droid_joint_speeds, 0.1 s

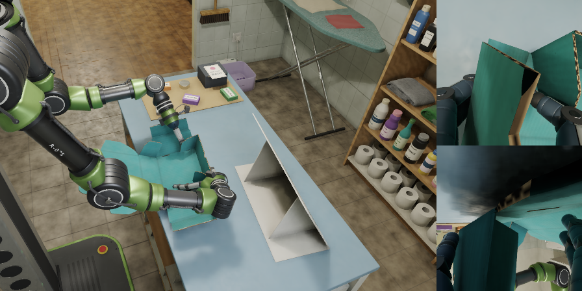R joints 11 18 51 74 -75 143, 522 -103 61, -34 81 -48, -92 -39 -2, 126, tips 0 -75 145, 12 74 147, -12 73 147. L joints -4 4 89 50 -78 85, 543 85 71, 24 -17 -95, 0 -98 17, 30, tips 0 20 143, 12 -25 145, -12 -29 145. Torso joints 744. Base. Camera 204 -879 1025, 34 64 -69, 91 -42 6

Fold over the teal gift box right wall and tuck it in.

[0.00, 0.00, 0.01, 0.00, 0.00, 0.00, 0.00, 0.000, 0.000, 0.000, 0.000, 0.000, 0.000, 0.000, 0.000, 0.000, -0.28, 0.06, -0.03, -0.56, 0.10, 0.35, 0.77, 0.000, 0.035, 0.003, 0.000, -0.020, 0.006, 0.000, -0.016, -0.002, 0.000, 0.000, 0.000, 0.00]
